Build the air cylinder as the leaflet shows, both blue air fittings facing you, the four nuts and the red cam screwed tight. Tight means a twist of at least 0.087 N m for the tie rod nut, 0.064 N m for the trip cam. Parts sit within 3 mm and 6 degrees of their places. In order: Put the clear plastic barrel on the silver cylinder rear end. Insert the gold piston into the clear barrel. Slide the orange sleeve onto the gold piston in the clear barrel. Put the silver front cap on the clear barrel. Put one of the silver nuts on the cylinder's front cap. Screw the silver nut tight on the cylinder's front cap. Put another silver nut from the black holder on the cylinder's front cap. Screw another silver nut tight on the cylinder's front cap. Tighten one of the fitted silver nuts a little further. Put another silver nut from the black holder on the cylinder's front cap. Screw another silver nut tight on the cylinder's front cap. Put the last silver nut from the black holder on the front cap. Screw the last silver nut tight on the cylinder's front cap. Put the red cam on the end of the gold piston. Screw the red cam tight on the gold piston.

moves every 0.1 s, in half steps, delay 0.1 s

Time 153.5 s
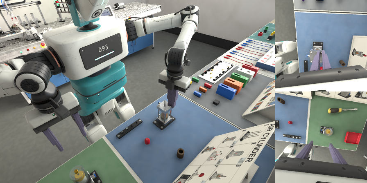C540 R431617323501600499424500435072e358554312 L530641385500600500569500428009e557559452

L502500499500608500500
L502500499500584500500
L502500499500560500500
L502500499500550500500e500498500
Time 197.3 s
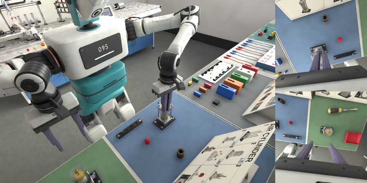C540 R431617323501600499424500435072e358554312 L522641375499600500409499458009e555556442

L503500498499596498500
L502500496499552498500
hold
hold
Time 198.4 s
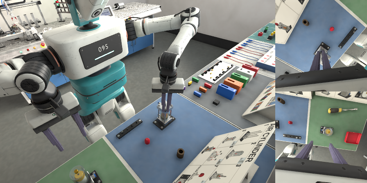C540 R431617323501600499424500435072e358554312 L521641375500600501401499513009e555558442

hold
hold
L499500498500470500500
L499498498500426500500
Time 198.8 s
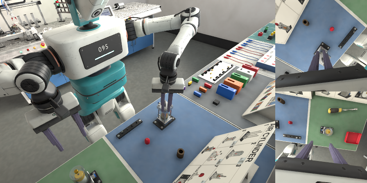C540 R431617323501600499424500435072e358554312 L521641375500600500401500512016e555558442

L502498499500400500500
L500500500500394500500e498488501
L500500500500392500500
L500500500500392500500
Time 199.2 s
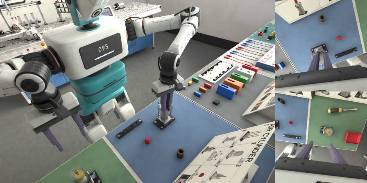C540 R431617323501600499424500435072e358554312 L522641375499600500415500448016e555557442

L500502500500392500500
L500500500500392500500e496486498
L500500500500392500500
L500500500500392500500
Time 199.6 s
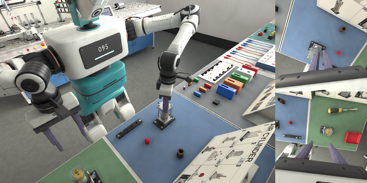C540 R431617323501600499424500435072e358554312 L523641377500600500481500402016e554555441

L500500500500394500500
L500500500500394500500e495486497
L500500500500392500500
L500498500499392498500
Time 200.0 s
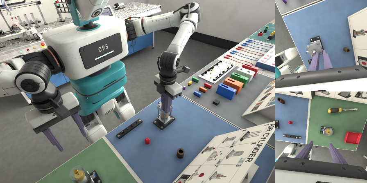C540 R431617323501600499424500435072e358554312 L522641378500600500558500419016e554552441

L501498502500392500500
L500500500500392500500e495484497
L502500499500392500500
L502500499500392500500
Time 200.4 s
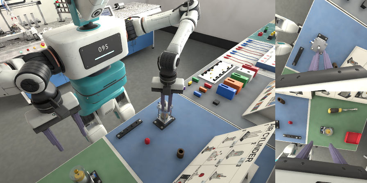C540 R431617323501600499424500435072e358554312 L521641379500600500599500488016e553550440

L500500500500392500500e492482496
L499500498500392500500
L499500498500394500500
L500502500500394500500
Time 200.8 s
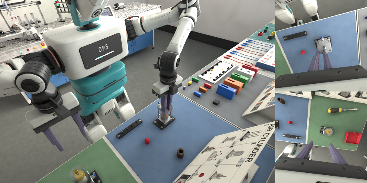C540 R431617323501600499424500435072e358554312 L519641378500600500576500565016e551546439

L500500500500392500500
L500498500500392500500e488476494
L500500500500404500500
L500500500502426499500
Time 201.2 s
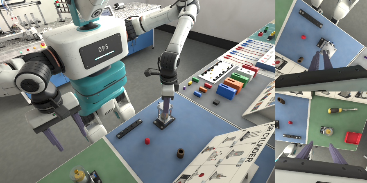C540 R431617323501600499424500435072e358554312 L519641376500600500505500600016e550543439

L500500500500448500500
L501500502500468500500
L501500502500484500500
hold
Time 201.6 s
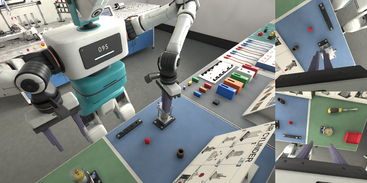C540 R431617323501600499424500435072e358554312 L519641375500600500463500593016e548540438

hold
L500500500500502500484
hold
L500500500500500500500
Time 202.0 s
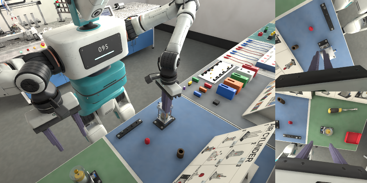C540 R431617323501600499424500435072e358554312 L519641375500600500461500592016e548540438

hold
hold
hold
hold
L500500497500530500500
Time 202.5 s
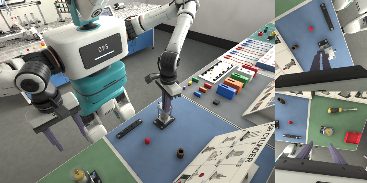C540 R431617323501600499424500435072e358554312 L519641376500600500461500592009e548540438

L499500498500578500500
L500500500500606500500
L500500500500614500500
L500500500500614500500e508516504
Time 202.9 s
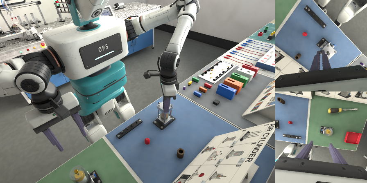C540 R431617323501600499424500435072e358554312 L519641376500600500509499600009e550543439

L500500500500614500500
L500500500500614500500
L500500500500614500500e507514505
L500500500500614500500
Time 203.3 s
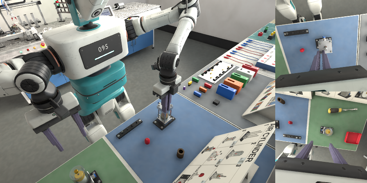C540 R431617323501600499424500435072e358554312 L519641378501600500582499557009e552547439

L501500502500614500500
L501498502500614500500e505514503
L501500502500614500500
L503498500502614499500
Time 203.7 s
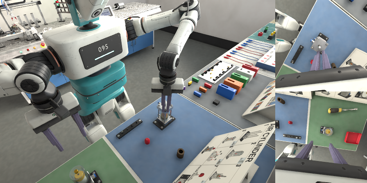C540 R431617323501600499424500435072e358554312 L521641378500600499597500474009e553551440

L503498500502614499500e502508499
L503498500500614500500
L503498500500614500500
L503498500499596498500e501504502
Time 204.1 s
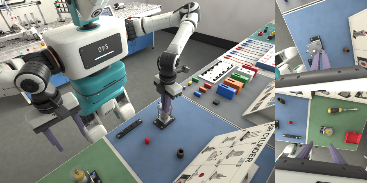C540 R431617323501600499424500435072e358554312 L522641378500600500542500409009e554554441

L504498499499570498500
L503498498499554498500
L503498498499550498500
L503498498499550498500
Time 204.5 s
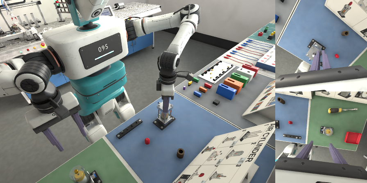C540 R431617323501600499424500435072e358554312 L522641377499600500484500401009e555555441

L503498498499550498500
L503498498500550500500
L500500500500496500500
hold
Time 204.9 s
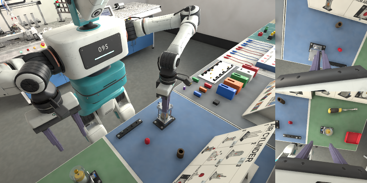C540 R431617323501600499424500435072e358554312 L522641376499600500448500414009e555557442

hold
hold
hold
L500500500500518500500
L500500500500538500500
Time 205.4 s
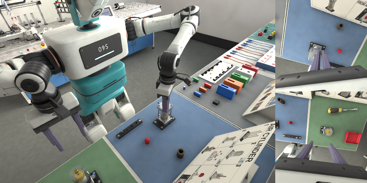C540 R431617323501600499424500435072e358554312 L522641376499600500458499409009e555556442

L499500498500544500500
L499500498500542500500
L499500498500536500500
L500500497498528501500e499498498
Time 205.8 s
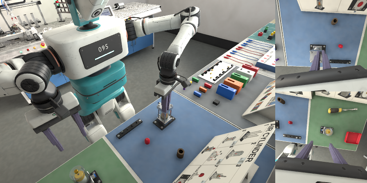C540 R431617323501600499424500435072e358554312 L522641376500600500436500423010e555558441

L500500497498516501500
hold
L499500498500502500500
hold
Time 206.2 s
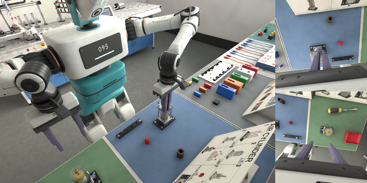C540 R431617323501600499424500435072e358554312 L522641376499600500424500435010e555557441

L499500498500500500514
L499500498498500501509
hold
hold
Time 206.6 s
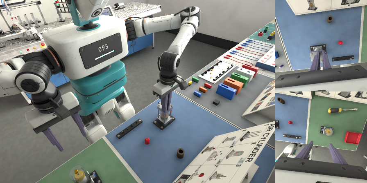C540 R431617323501600499424500435072e358554312 L522641376499600500424499435016e555557441

hold
hold
L500498500
L501486502
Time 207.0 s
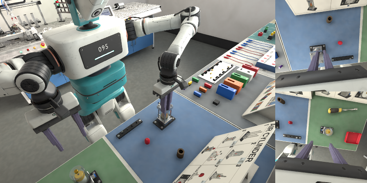C540 R431617323501600499424500435072e358554312 L522641375499600500424499435019e555557442

L502468503
L497450502500498500500
L488440502502494499500
L479456499502480499500
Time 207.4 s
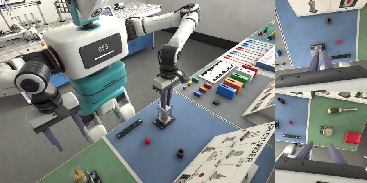C540 R431617323501600499424500435072e358554312 L522633376499600500425499434019e555555443

L468482495500466500500
L454496491500450500500e485478471
L440498486500434500500
L425500483500420500500
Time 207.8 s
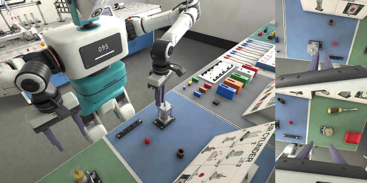C540 R431617323501600499424500435072e358554312 L514628375500600500449500414019e552549439

L417502482500410500500
L415502483498406501500e457468443
L413500485498404501500e451464445
L413496487498404501500e446466446
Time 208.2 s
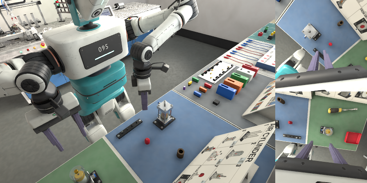C540 R431617323500600499424500435072e358554312 L495629373501600499514499401019e544543427

L414496489498404501500e443466451
L418504487500408503500e437470450
L421516484500414503500
L435538486498428501500
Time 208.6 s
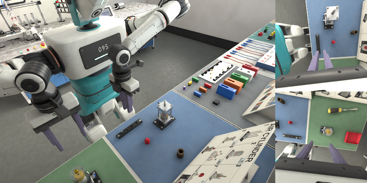C540 R431617323501600499424500435072e358554312 L476629371501600500575499434019e531536414

L450560489498446501500
L468584492498468501500
L483602495500484500500
L493604498
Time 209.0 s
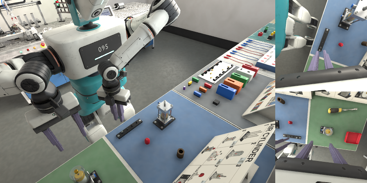C540 R431617323501600499424500435072e358554312 L465645369501600500593499464019e520538404

L497594500e492556471
L501570502e506556482
L501546502498500501500e511542491
L503530500e506526495
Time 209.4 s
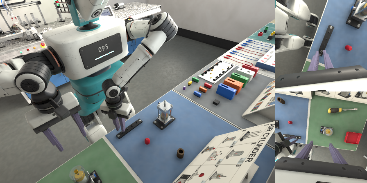C540 R431617323501600499424500435072e358554312 L465663369501600500594500465019e517551396

L503522500e509524498
L503514500e510524500
Le512516503
L500500500
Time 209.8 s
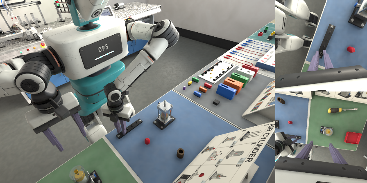C540 R431617323501600499424500435072e358554312 L465667369500600500594500465019e519557396

hold
L499502498
hold
L500500500
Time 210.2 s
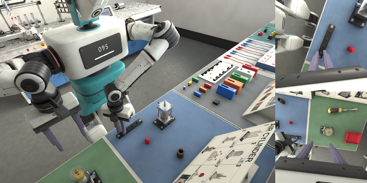C540 R431617323501600499424500435072e358554312 L465667369500600500594500465019e520558396

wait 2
L500498500
hold
L502498499
L502498499
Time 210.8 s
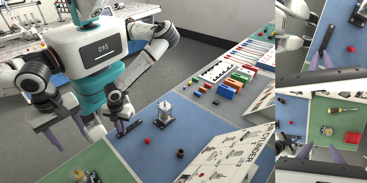C540 R431617323501600499424500435072e358554312 L465667369500600500594500465019e520558396

hold
hold
hold
L500500500500500500481
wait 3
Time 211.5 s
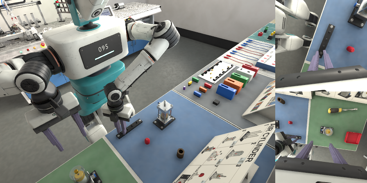C540 R431617323501600499424500435072e358554312 L465667369500600500594500465011e520557396

hold
hold
L498494501
L497484500
L497474500500494500500
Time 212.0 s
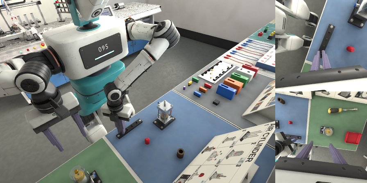C540 R431617323501600499424500435072e358554312 L465666369500600500594500465009e520557396

L500464500500484500500
L501450502500470500500
L500434503500454500500
L500414503500438500500
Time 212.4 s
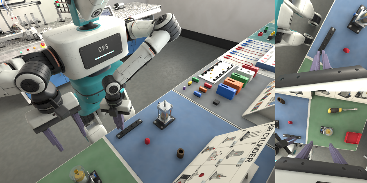C540 R431617323501600499424500435072e358554312 L465656369500600499598500482009e521552398

L500394503502424499500
L513396507503416500500
L534416517501414502500
L562444527501412502500
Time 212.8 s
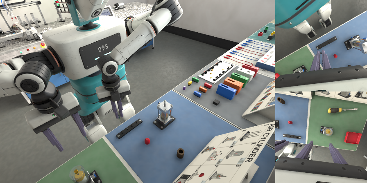C540 R431617323501600499424500435072e358554312 L465635370501600499592500540009e522538405

L591474534502410499500e544458575
L609492543502410499500e547466585
L615494551502410499500e551474595
L615492554502410499500e547480601
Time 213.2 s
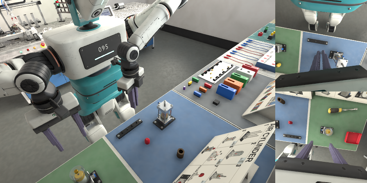C540 R431617323501600499424500435072e358554312 L485629377500600500545500589009e532529422

L614494553502410499500e537486598
L607498550502416499500e530492592
L596500546502426499500e524500581
L580506539502442499500e526518564
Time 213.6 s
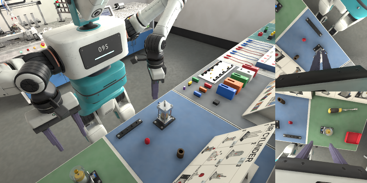C540 R431617323501600499424500435072e358554312 L509628387499600500481500598009e542526445

L561516525503458498500e530534540
L538526513503472498500e527538517
L517534502e520532497
L506528498499496498500
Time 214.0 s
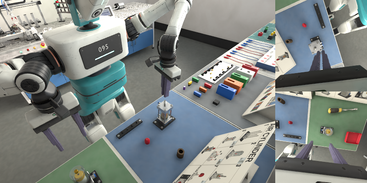C540 R431617323501600499424500435072e358554312 L521632391499600501454499589009e548532455

L502514499
hold
L500502500
hold
hold
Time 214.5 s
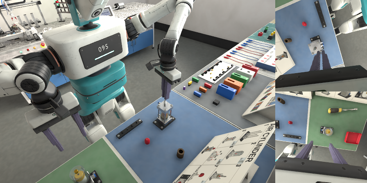C540 R431617323501600499424500435072e358554312 L521635391500600500453500588009e549535454

hold
L500502500500496500500
L500506500500488500500
L500508500500484500500
L499510498500482500500
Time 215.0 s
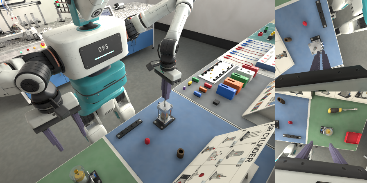C540 R431617323501600499424500435072e358554312 L521635391500600500449500586009e549535454

L499510498500482500500
L499510498500482500500
L499508498500482500500
L497506500500482500500
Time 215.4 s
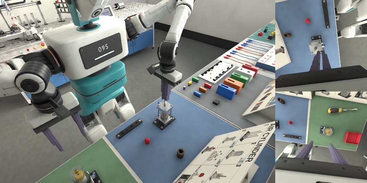C540 R431617323501600499424500435072e358554312 L521638391500600501438500578009e549535452

L498504501500486500500
L500504500
L502502499500498500500
L501502502
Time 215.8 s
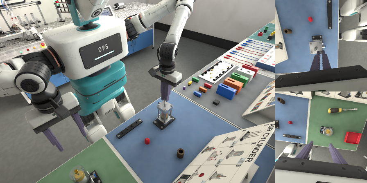C540 R431617323501600499424500435072e358554312 L521639390500600501430500572009e549535452

hold
hold
hold
L499500498
L500502497
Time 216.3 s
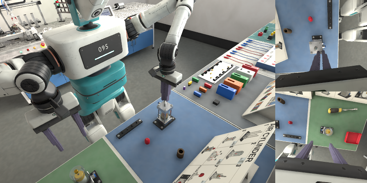C540 R431617323501600499424500435072e358554312 L521639391500600501430500571009e549535452

hold
L502502499
L500504500
L498506501
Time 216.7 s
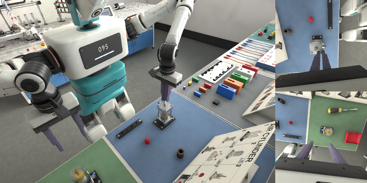C540 R431617323501600499424500435072e358554312 L521640391500600501430499571009e549535451

L500506500
L499506498
L500508500
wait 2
L499506498500548500500
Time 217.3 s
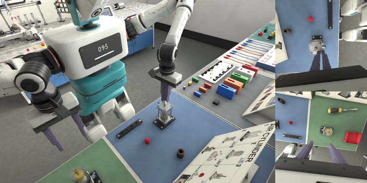C540 R431617323501600499424500435072e358554312 L521640391500600501430500572009e549535451

L499506498500596500500e518534506
L499506498501614502500
L499504498500616503500
L500504500498616501500
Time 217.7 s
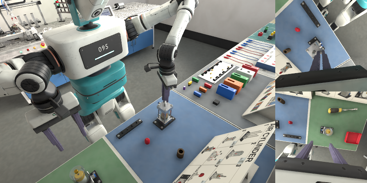C540 R431617323501600499424500435072e358554312 L520640391501600501491499600009e552540452

L500504500500614500500
L500504500500614500500
L500504500500616500500e505514503
L500504500500616500500
